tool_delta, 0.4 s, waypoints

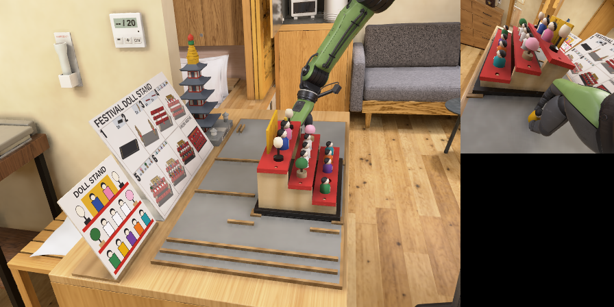R 185 558 1150, 7 100 -7, -74 0 -68, 10, tips 15 29 124, 15 64 125, 7 44 72, -10 40 64. Base. Camera 592, -3 45 89, 100 7 0

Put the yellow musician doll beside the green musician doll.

R500500499500500500490t500506498i501495498m500500498r500500498 B500500500
